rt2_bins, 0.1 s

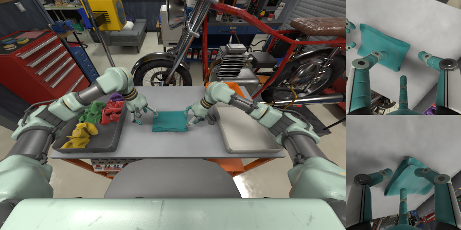R 485 -97 941, -1 40 -92, -1 92 40, 56, tips 0 -36 146, 31 18 147, -32 18 146. L 464 135 1009, 1 -26 -97, -77 62 -17, 75, tips 0 45 147, 39 -23 147, -39 -22 147. Base. Head 0 52. Camera 102 0 1488, 61 0 -79, 0 -100 0

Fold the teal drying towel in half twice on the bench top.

0 129 132 122 124 129 128 154 128 128 128 128 128 128 128 128 128 128 128 128 128 128 128 121 128 128 128 128 128 128 128 128 128 128 128 128 128 128
